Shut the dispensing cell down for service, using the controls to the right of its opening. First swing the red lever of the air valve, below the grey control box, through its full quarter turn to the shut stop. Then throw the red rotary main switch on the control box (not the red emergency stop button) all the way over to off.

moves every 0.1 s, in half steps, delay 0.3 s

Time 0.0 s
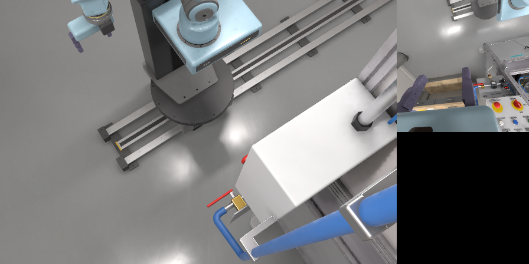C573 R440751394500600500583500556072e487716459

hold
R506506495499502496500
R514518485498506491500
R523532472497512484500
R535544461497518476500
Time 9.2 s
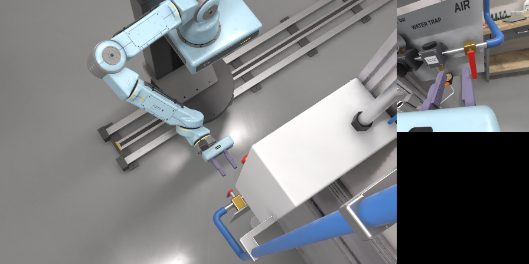C573 R524827323557500418418500443032e433783398

R559424539e556414515
R562424534e558418518
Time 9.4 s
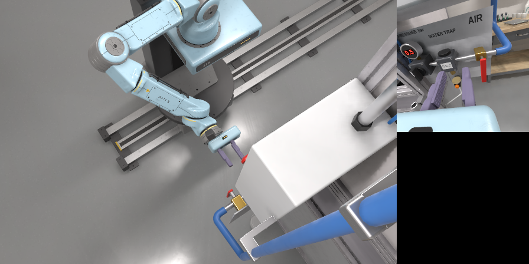C573 R529818329557500418418500443032e438774399

R562422531e560420522
R560424522e563420529
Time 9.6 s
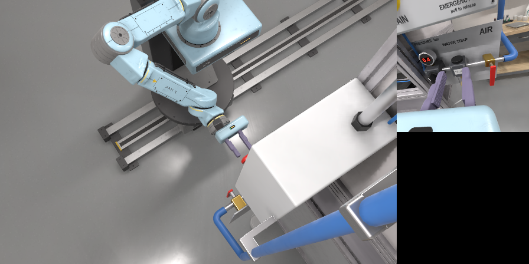C573 R535810334557500418418500443032e444764401

R557424511e578410543
R554428498e586412549
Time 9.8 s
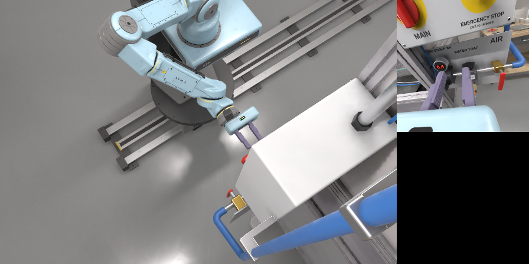C573 R542801337557500418418500443032e450755403

R548438487e580432542
R537454478e561456526
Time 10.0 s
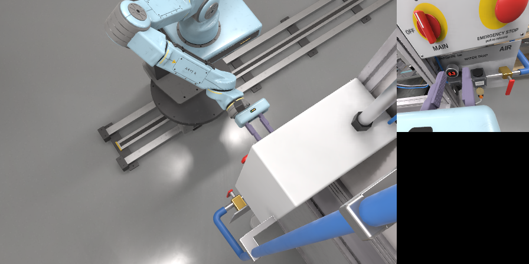C573 R549793339557500418418500443032e459745408

R527470473e546476513
R518484476e531488505
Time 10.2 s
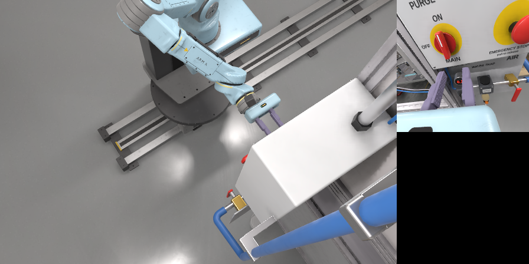C573 R555785339557500418418500443032e468737413

R511492482e518494500
Re507496499
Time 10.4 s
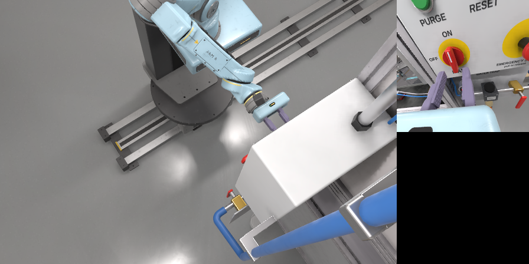C573 R559781336557499418418500443032e473735414

hold
hold
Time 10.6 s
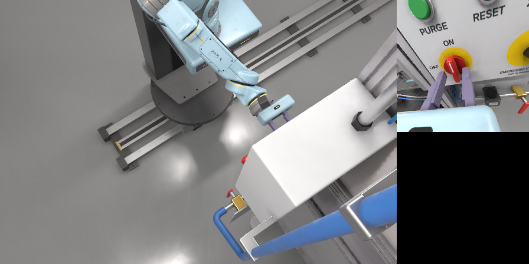C573 R560779334557500418418500443032e476734414

hold
R510498505501500501484
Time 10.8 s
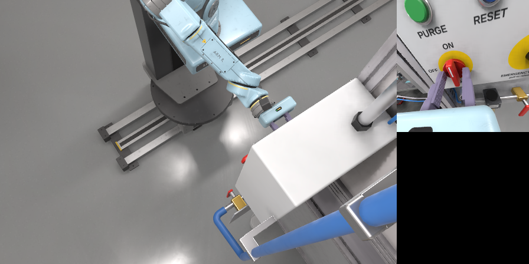C573 R561779333557500418418500443032e476734414

R518498508500500500468
R515498508
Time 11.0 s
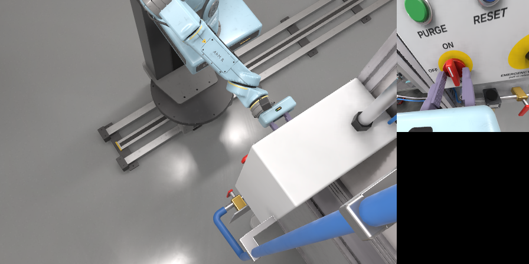C573 R561779333557500418418500443032e476734414

hold
hold
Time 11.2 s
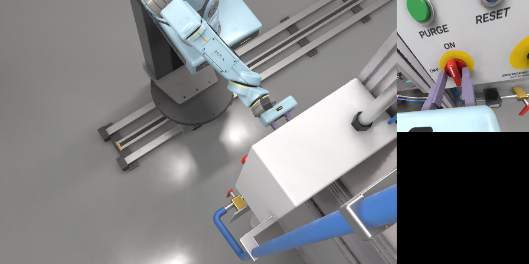C573 R563779334557500418418500443021e478733414

hold
hold
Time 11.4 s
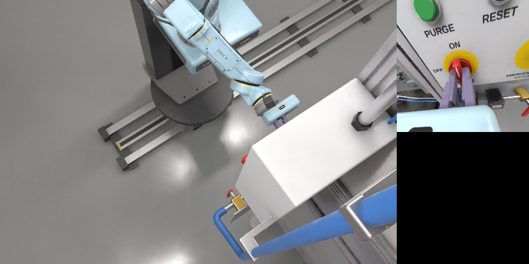C573 R563779334557500418418500443010e478733414

R500500500500500503500e509494508
R501500501494500511500e525484516
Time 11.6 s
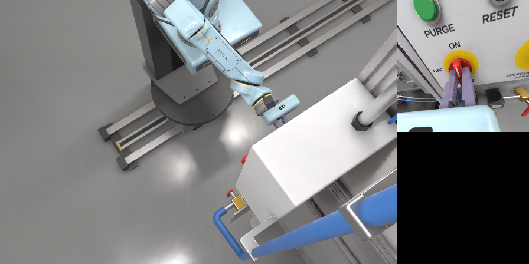C573 R563779334557500418418500443010e478733414

R501498501486500520500e534480523
R501498501477500537500e537478526
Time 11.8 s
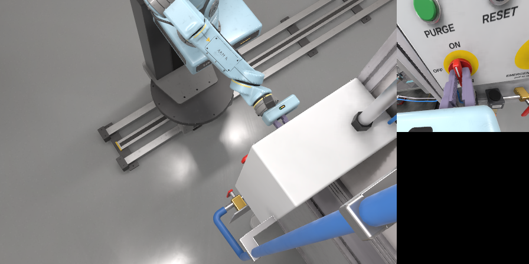C573 R563779334557500418418499443010e479733415

R501496501467500548500e534482523
R501496501464500553500e533484522
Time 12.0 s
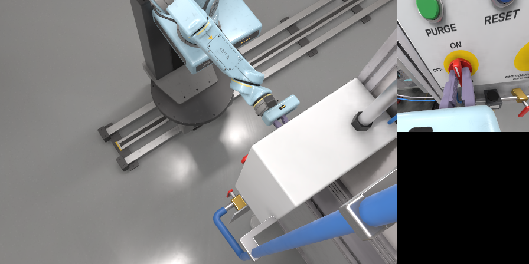C573 R563779334557499418418491443010e482730417

R501498501463500554500e530486519
R501496501463500554500e527488519
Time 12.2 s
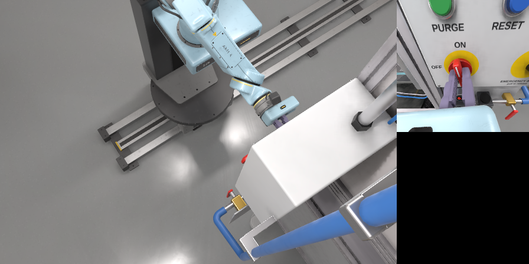C573 R563778334557499418422470446010e486728419

R501496501463502554500e526488517
R501498501463502554500e525490516
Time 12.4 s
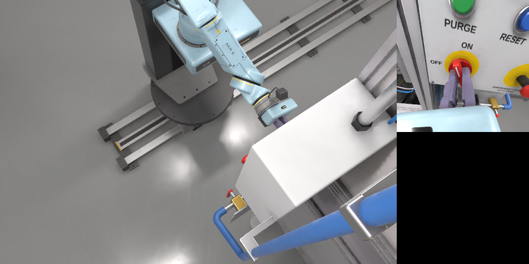C573 R563778334557499418430447452010e489727421

R501498501464502553500e523492514
R501498501464502553500e520492514
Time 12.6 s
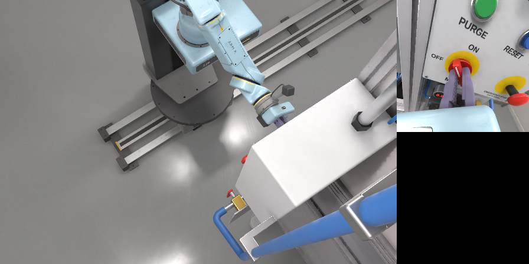C573 R563778334557499418443427461010e492726423

R501498501466502552500
R501498501467502548500
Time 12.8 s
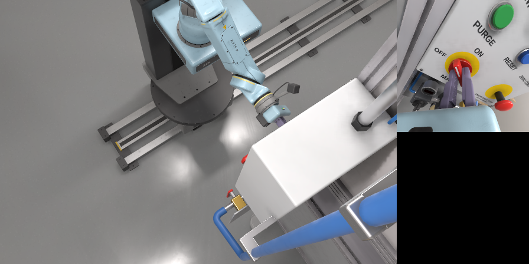C573 R564777335557499418460412473010e495725424

R501498501472502541500
R501498501480502529500
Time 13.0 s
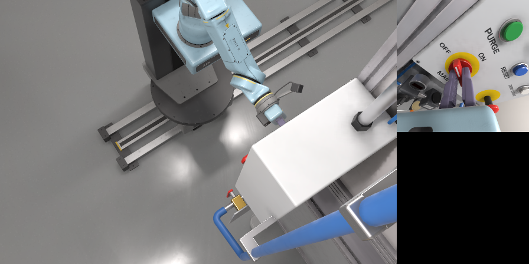C573 R564777335557500418479403486010e497724426

R501498501489502518500
R500498500494502508500
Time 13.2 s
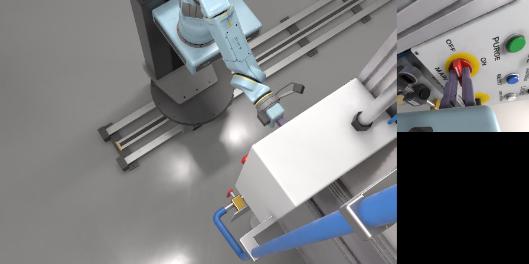C573 R564777335557500418495400497010e499724427

hold
hold
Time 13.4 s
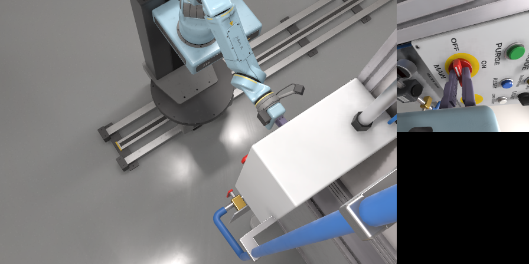C573 R564777335557500418501400501010e499724427

R500498500497500503515
R500498500498500504514
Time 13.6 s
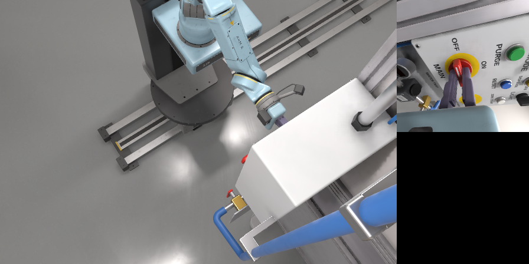C573 R564777335557500418502400501010e500724427

hold
R500502500499500501500
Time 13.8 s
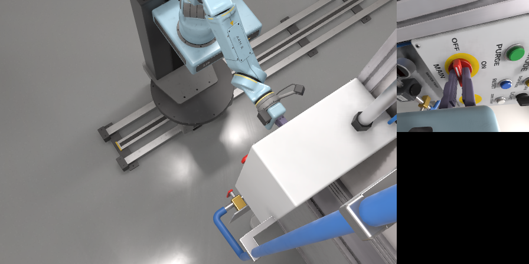C573 R564777335557500418502400502012e500724427

R500502503500500500540
R494496508501500499540
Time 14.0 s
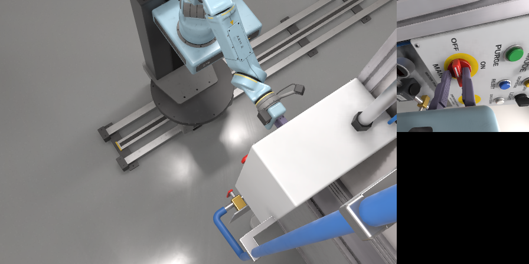C573 R564777335557500418503400502024e500724428

R489490518502500496540
R477490534503500495540
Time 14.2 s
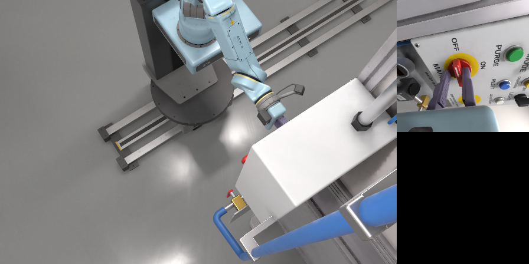C573 R564777335557500418503400502024e500724428

R464490550502500496529
R455494564501500499500
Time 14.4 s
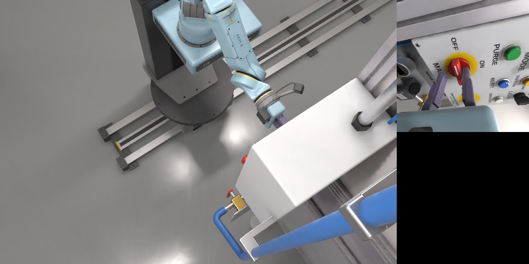C573 R563776337557500418502400501043e499723430

R452498569
R458498561
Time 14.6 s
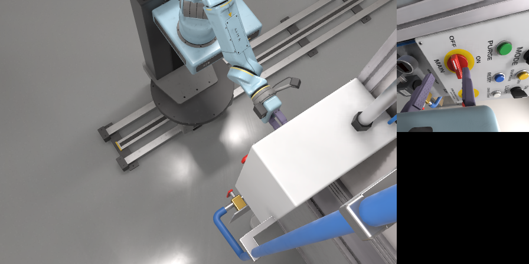C573 R559775342557500418500400501071e499720436

R465498547
R475500533
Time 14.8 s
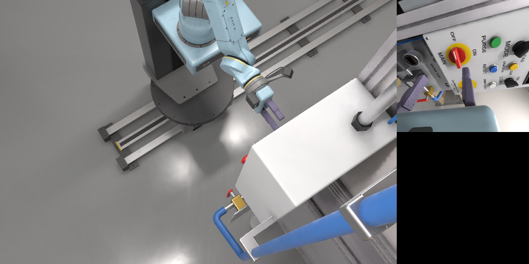C573 R554775350557500418500400500072e499718445

R486500520
R495500510
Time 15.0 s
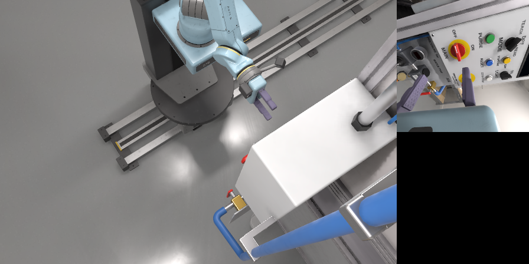C573 R550775356557500418500400500072e500717451

hold
R500500500
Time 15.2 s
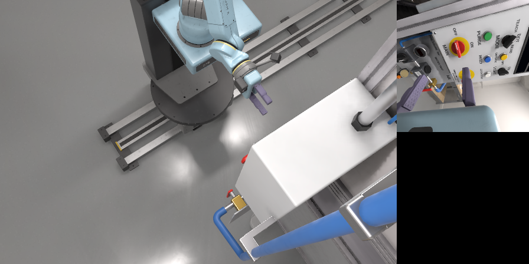C573 R548775358557500418500400500072e500716454

hold
hold
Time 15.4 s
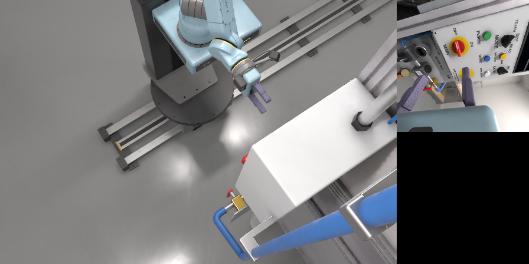C573 R548775359557500418500400500072e500716455

hold
hold
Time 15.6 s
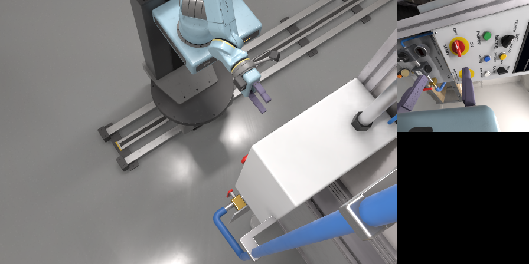C573 R548775359557500418500400500072e500716455

hold
hold
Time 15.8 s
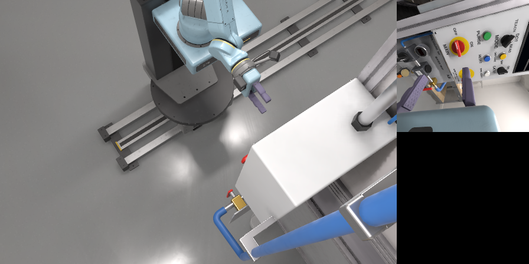C573 R548775359557500418500400500072e500716454

hold
hold
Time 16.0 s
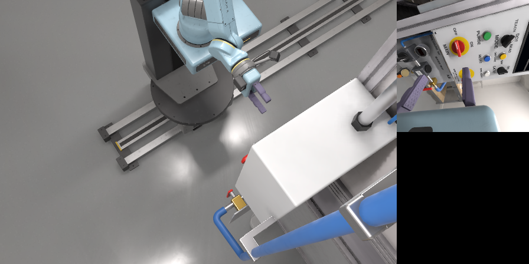C573 R548775359557500418500400500072e500716454

done
